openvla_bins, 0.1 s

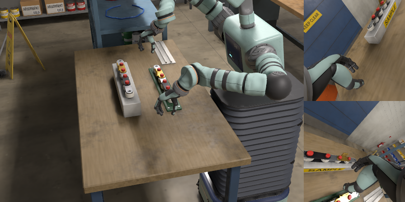R -22 -239 1726, 4 84 53, -82 -27 50, 45, tips 13 10 104, 20 68 105, 5 68 105. L 59 44 1438, 4 84 54, 99 5 -15, 30, tips 13 -18 104, 20 -60 106, 5 -61 105. Base. Camera 936, -4 -85 -53

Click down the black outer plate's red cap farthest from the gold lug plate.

done
